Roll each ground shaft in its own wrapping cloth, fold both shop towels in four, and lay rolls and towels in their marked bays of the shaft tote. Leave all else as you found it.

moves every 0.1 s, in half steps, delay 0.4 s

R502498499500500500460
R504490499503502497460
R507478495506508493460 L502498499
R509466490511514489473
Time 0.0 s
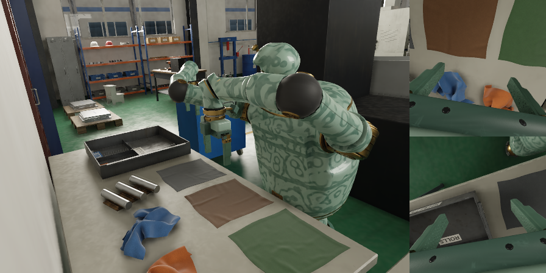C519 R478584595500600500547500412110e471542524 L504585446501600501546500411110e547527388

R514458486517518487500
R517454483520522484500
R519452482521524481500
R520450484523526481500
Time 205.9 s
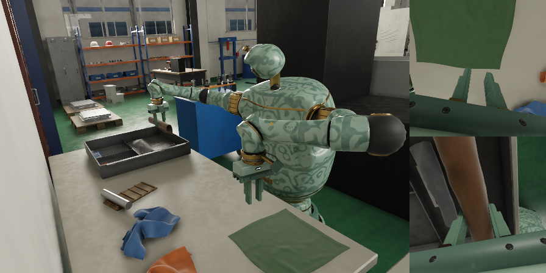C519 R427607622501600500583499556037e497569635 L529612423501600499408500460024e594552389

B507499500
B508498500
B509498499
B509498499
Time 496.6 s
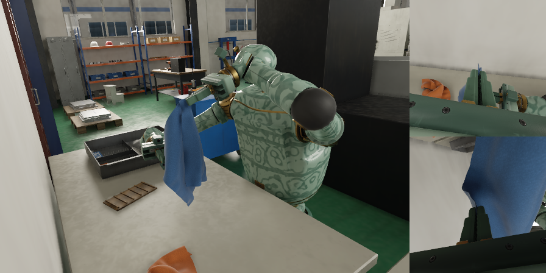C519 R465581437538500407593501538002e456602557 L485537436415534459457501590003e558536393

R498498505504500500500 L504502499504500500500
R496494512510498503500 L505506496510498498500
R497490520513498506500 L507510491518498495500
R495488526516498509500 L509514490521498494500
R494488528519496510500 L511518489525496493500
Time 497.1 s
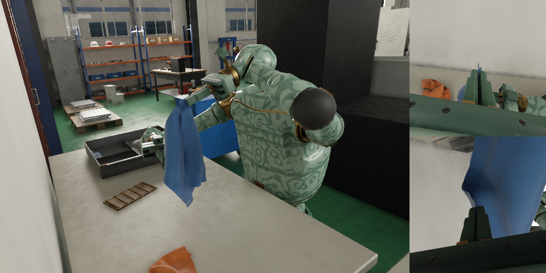C519 R465581437538500407593501538002e456602557 L485537436415534459457501590003e558536393

R494486530521496509500 L510518488527496492500
R494486530521496509500 L508518488527496492500
R494484530521496509500 L508520488527496492500
R494484528521496509500 L509520490527496492500
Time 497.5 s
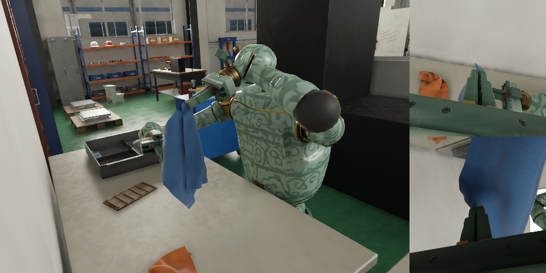C519 R464579441538509408592501539002e453596560 L486539435417541462456492589003e560538391

R494484528523496508500 L507520491529496493500
R496484527523496508500 L508520493529496493500
R496482527521496511500 L506522493527496492500
R496482527521496511500 L506520493527496492500
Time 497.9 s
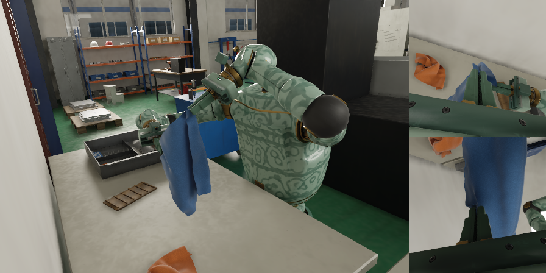C519 R463577447540524412591501541002e451586564 L488543432421552469452478585003e563540389

R496482527521496509500 L506520493527496492500
R495482526520496512500 L506522493527496492500
R495480526520496512500 L504524494527496492500
R494478528521498511500 L504526494528496494500
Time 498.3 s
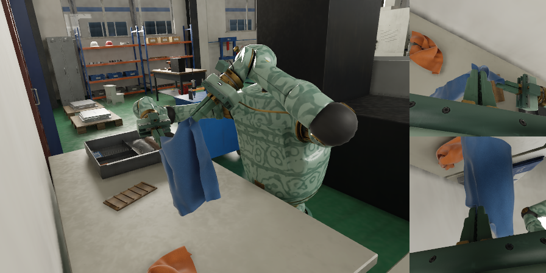C519 R462574452540541418590500544002e449576565 L489548430425562478448464578003e566544386

R494478528521498511500 L505526496528496494500
R497478525520496512500 L505526496527496492500
R496478523520496512500 L503528497527496492500
R498478522521498511500 L501528497527496492500
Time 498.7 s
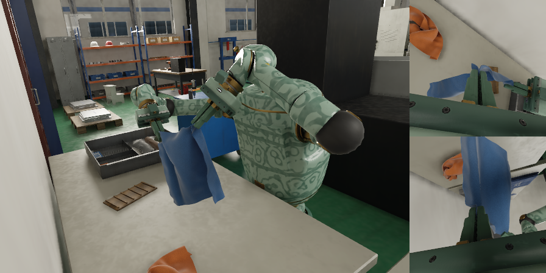C519 R460570458538555426589501546002e449567566 L490553429429570489443453568003e569548384

R499478520521498509500 L502524499528496494500
R501480515520498512500 L501522502528496494500
R502480512520496512500 L501524502529496491500
R504480509520498512500 L500524504527496492500
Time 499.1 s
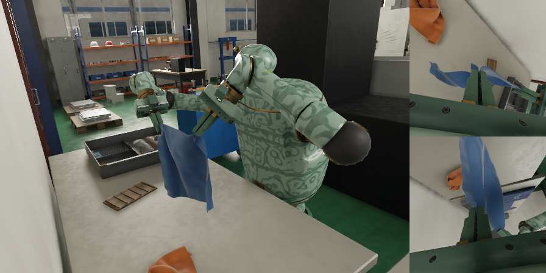C519 R459566464535568435588501548002e450557565 L490558428434575501438444556003e571553382

R503480507520498512500 L498522505527496492500
R503478507520498512500 L497522508527494492500
R503478507520496512500 L497522508527494492500
R503480507520496514500 L495520510527496492500
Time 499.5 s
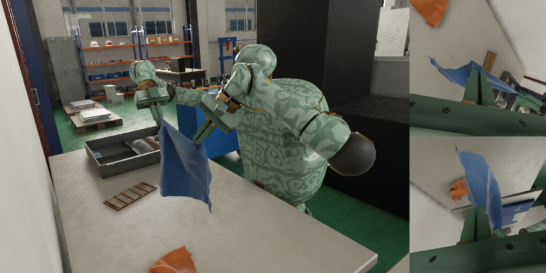C519 R459562467530579447587500550002e451548561 L490564428438577515434438542003e574559380

R503480507520498512500 L494520511527496492500
R501480508520498512500 L494522513527496492500
R501482508520498512500 L492522514527496492500
R501482508520498512500 L492520514527496492500
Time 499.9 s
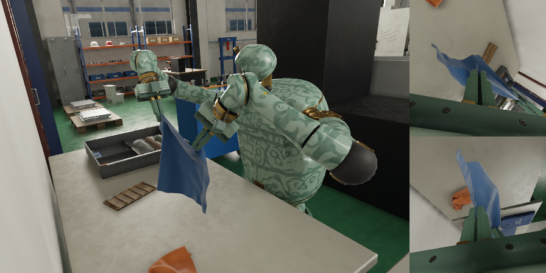C519 R459558468524588459586500551002e455539556 L489568429441576528429435527003e574564380

R500482506520496512500 L492520514527494492500
R500482504520498514500 L492520514527494492500
R500484504520500514500 L492522514527496492500
R500484504520500514500 L492522514527496492500
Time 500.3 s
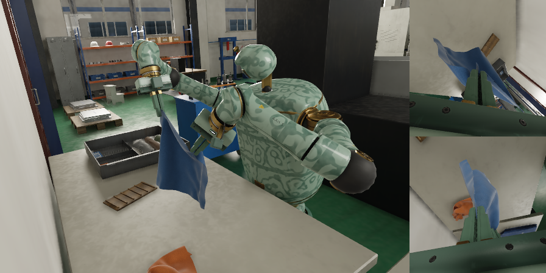C519 R460554470517595473585500553002e459530550 L488573432445572542425435512003e574569379

R500484504520498514500 L491522516527496492500
R500482504521500516500 L490520519527496492500
R501484502521500516500 L488520520526496490500
R500484500521500516500 L488520520526494490500
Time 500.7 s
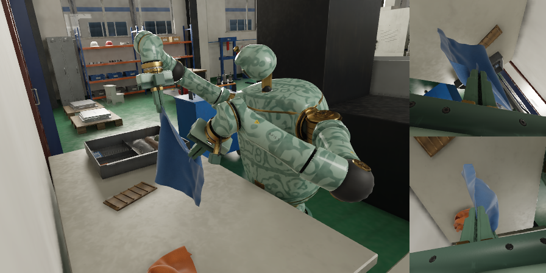C519 R460551470509599488584499554002e465523544 L485577435447565554421439497003e574574380

R500486500520500514500 L487522522524494491500
R502488499518500512500 L488520520523496493500
R503490501517498511500 L489518517519498495500
R501490502512498508500 L492514514515498494500
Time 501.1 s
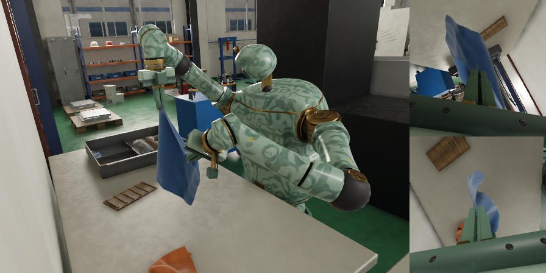C519 R460548471499600503584499554002e473516537 L483581439449556565418446483003e573580380

R500490500508500505500 L495510510509498495500
L500506506503498497500
R501496502501500502500
L502504499
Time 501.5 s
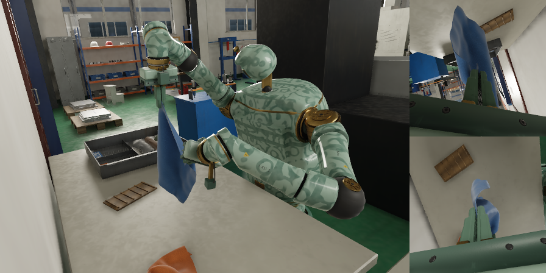C519 R460546470490598517584499554002e481512529 L480584443450547573416454472003e572586382

hold
L501498502500500500500
hold
hold
